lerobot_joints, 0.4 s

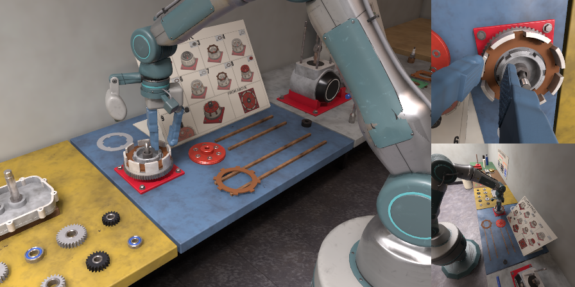R joints -9 31 94 2 54 35, 604 96 84, 2 3 -100, 47 88 4, 25. Torso joints 45. Base. Camera -58 589 584, 59 -62 -52, -72 -69 1
{"j1.pos": -8.7, "j2.pos": 31.2, "j3.pos": 94.0, "j4.pos": 2.1, "j5.pos": 53.5, "j6.pos": 35.5, "grip.pos": 28, "t1.pos": 44.7, "forward.pos": 0.0, "left.pos": 0.0, "turn_left.pos": 0.0}

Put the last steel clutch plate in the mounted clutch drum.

{"j1.pos": -8.7, "j2.pos": 29.3, "j3.pos": 92.6, "j4.pos": 2.1, "j5.pos": 56.7, "j6.pos": 35.5, "grip.pos": 28, "t1.pos": 44.8, "forward.pos": 0.0, "left.pos": -0.1, "turn_left.pos": 0.0}
